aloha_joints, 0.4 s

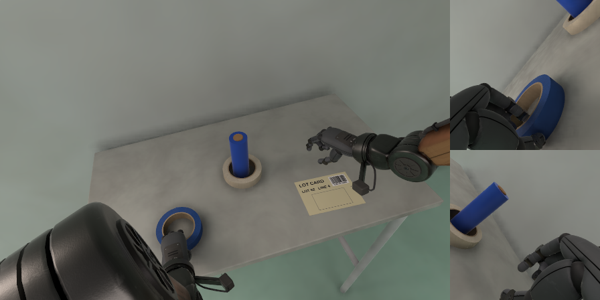R joints -13 39 -14 115 -28 -34 2, 578 -71 113, 40 19 -90, 81 38 44, 16, tips 13 19 105, 13 59 105, 5 36 62, -8 34 56. L joints 8 41 -22 129 -18 -54 -3, 491 296 18, 38 3 -92, -92 -7 -38, 5, tips 13 -27 103, 13 -52 105, 5 -36 58, -8 -34 52. Torso joints 112. Camera 206 206 599, 69 -10 -72, -25 -96 -10
[0.139, 0.707, -0.378, 2.258, -0.310, -0.951, -0.060, 0.06, 0.013, -0.027, 0.103, 0.013, -0.052, 0.105, 0.005, -0.036, 0.058, -0.008, -0.034, 0.052, -0.218, 0.684, -0.240, 2.008, -0.480, -0.589, 0.034, 0.20, 0.013, 0.019, 0.105, 0.013, 0.059, 0.105, 0.005, 0.036, 0.062, -0.008, 0.034, 0.056, 0.112]

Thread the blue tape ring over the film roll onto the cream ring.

[0.115, 0.639, -0.383, 2.280, -0.307, -0.901, -0.064, 0.00, 0.014, -0.038, 0.100, 0.015, -0.041, 0.101, 0.005, -0.036, 0.055, -0.008, -0.034, 0.049, -0.178, 0.656, -0.227, 2.011, -0.539, -0.574, 0.061, 0.20, 0.013, 0.019, 0.105, 0.013, 0.060, 0.105, 0.005, 0.037, 0.062, -0.008, 0.034, 0.056, 0.112]
